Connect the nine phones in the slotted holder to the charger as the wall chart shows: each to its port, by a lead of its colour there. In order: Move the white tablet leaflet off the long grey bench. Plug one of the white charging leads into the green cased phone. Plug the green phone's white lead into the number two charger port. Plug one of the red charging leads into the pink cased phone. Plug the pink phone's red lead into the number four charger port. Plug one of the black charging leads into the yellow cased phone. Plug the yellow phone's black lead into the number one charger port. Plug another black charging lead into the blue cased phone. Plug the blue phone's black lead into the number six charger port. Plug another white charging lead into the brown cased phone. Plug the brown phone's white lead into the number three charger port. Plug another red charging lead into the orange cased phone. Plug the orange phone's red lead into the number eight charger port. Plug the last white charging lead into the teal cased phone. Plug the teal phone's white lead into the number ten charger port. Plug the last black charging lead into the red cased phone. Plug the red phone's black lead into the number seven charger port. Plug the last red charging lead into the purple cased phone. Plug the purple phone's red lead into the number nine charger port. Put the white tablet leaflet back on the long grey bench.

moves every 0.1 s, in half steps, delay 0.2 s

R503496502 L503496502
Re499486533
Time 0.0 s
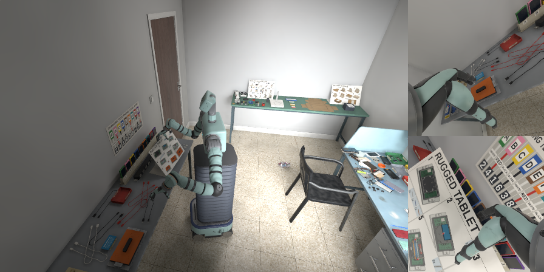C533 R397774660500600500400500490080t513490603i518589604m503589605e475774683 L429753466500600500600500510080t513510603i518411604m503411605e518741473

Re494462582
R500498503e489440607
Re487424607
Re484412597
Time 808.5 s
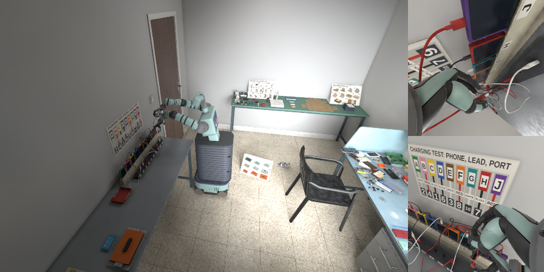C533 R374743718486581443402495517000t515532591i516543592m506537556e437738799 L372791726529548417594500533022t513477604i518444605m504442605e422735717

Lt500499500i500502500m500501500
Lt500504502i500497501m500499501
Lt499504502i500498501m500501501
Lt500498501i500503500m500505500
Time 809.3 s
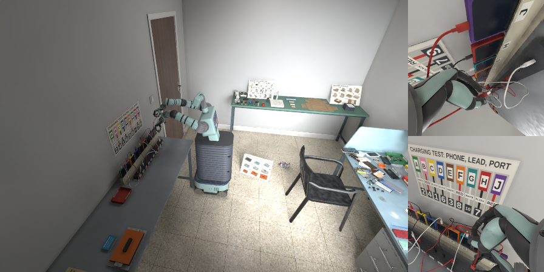C533 R374743718486581443402495517000t515532591i516543592m506537556e437738799 L373790727529548417594500533010t513472605i518449605m504449605e423734717

Lt500495500i500505500m500505500
Lt500495500i500505500m500505500
Li500505500
Lt501490497i499506498m500503499
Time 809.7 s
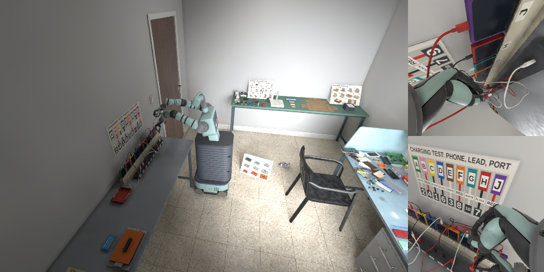C533 R374743718486581443402495517000t515532591i516543592m506537556e437738799 L373790727529548417594500533000t513466605i518454605m504455606e423734717

Lt501483493i499511495m500506497
hold
Lt501493497i499504498m500499499
Lt501508500i499492500m500489501
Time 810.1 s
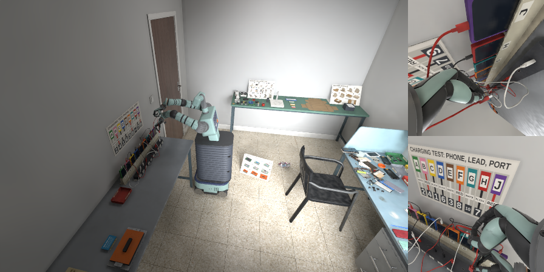C533 R374743718486581443402495517000t515532591i516543592m506537556e437738799 L373790727529548417594500533000t512462604i518457605m503459605e423734717

Lt501518501i500485501m500487501
Lt501518501i500486500m500485501
Lm500490500
Lt500506500
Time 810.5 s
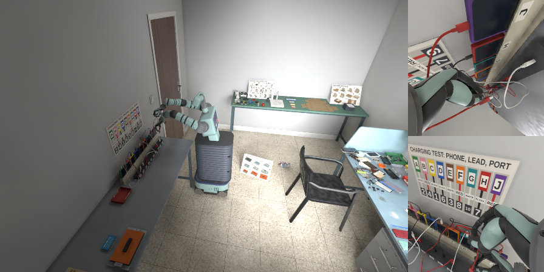C533 R374743718486581443402495517000t515532591i516543592m506537556e437738799 L373790727529548417594500533005t513468604i518450605m503450605e423734717

hold
Li500499500
hold
hold
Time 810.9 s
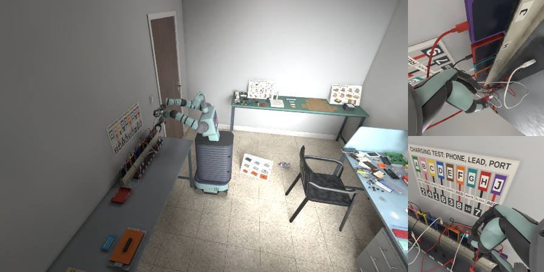C533 R374743718486581443402495517000t515532591i516543592m506537556e437738799 L373790727529548417594500533027t513481605i518441605m503440605e423734717

hold
L504496501500502500500
L508494509500518500500
L512492517500536500500
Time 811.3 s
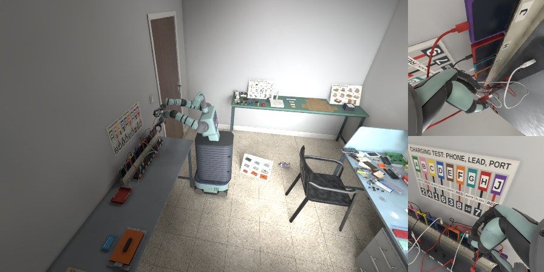C533 R374743718486581443402495517000t515532591i516543592m506537556e437738799 L373790727529548417594500533028t513481605i518440605m503440605e423734717

L514490521502546501500
L517488521502550501500
L516486518500550500500
L513480516500546500500e493496448
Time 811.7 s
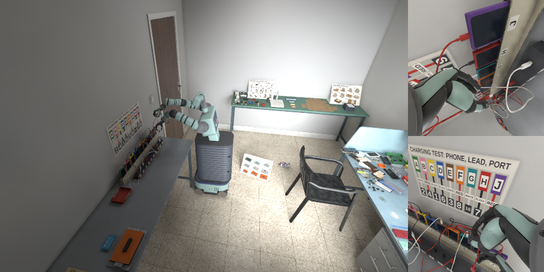C533 R374743718486581443402495517000t515532591i516543592m506537556e437738799 L374788731504549413600500505028t513481605i518440605m503440605e423729709

L508460512500526500500e499492463
L505442507500508500500
L503444505
L503454502
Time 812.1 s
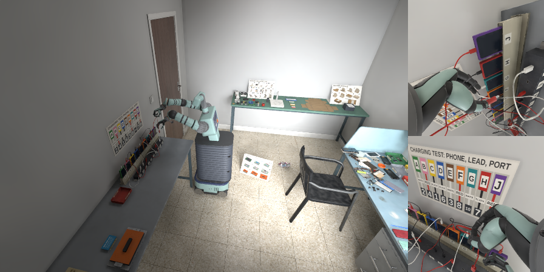C533 R374743717486581443402495517000t515532591i516543592m506537556e437739799 L375782734481549415598500478028t513481605i518440605m503440605e423725701

L503472500
hold
hold
hold
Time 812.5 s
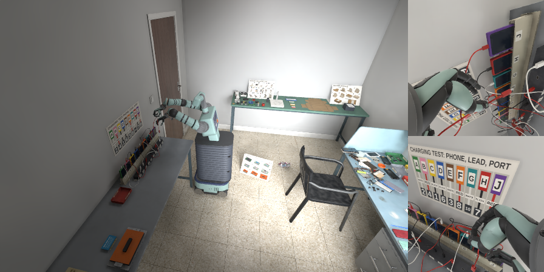C533 R374743718486581443402495517000t515532591i516543592m506537556e437738799 L376774734481549415598500478028t513481605i518440605m503440605e425722700

hold
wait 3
L503496502
hold
hold
